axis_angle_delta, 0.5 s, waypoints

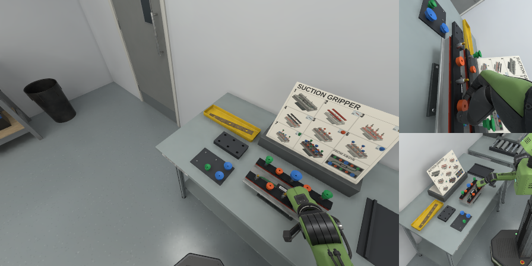R 393 -316 967, 14 -50 -86, 96 28 0, 15, tips 15 26 125, 16 67 125, 6 43 74, -10 40 66. Base. Camera 127 13 1598, 66 11 -74, 17 -99 0

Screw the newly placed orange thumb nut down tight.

position: 0.1 0.0 0.0; gripper: 0.0; thumb: 0.5 4.4 -2.2; index: 0.9 -4.5 -2.5; middle: 0.0 0.0 -0.2; ring: 0.0 0.0 -0.3
base: 0.0 0.0 0.0
